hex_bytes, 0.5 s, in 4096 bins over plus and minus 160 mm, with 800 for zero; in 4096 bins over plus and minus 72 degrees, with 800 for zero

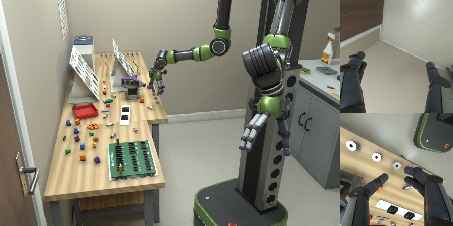R -76 778 1917, 4 100 -4, 69 -6 -72, 34, tips 0 -26 145, 12 25 147, -12 25 146. L 264 470 763, -15 88 -46, 87 33 35, 126, tips 0 75 145, 12 -74 147, -12 -74 147. Base. Camera 1654, 0 43 90, 100 -1 0

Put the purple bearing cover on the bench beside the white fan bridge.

8097EC7EF800800800BC3800800800800800800800800800800800800800800800000800800800800800800800800800800800800
